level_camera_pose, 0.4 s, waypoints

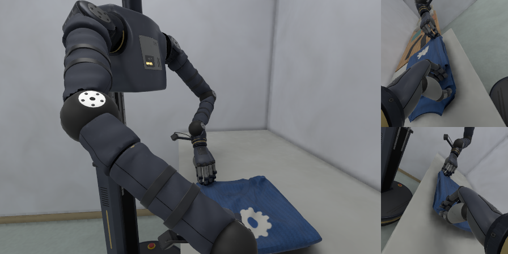R 55 387 410, 3 94 34, 8 -34 94, 2, tips 14 37 124, 21 54 126, 4 55 124, -12 51 121, -27 50 110. L 34 392 718, 2 100 -9, -20 9 98, 31, tips 15 -24 124, 21 -70 126, 4 -69 125, -13 -70 121, -28 -72 109. Base. Camera 447, 0 23 97, 100 2 0
R514597353503594534508466594002t500500500i500500500m500500500r500500500l500500500 L508598430502600491480509598031t500500500i500500500m500500500r500500500l500500500 B500500500

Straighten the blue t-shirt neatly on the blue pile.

R514597352503594534508466594000t506538480i497476489m500493496r501495498 L509599429502600491480509598025t500497500i500506499m500503500r500503500l500504500
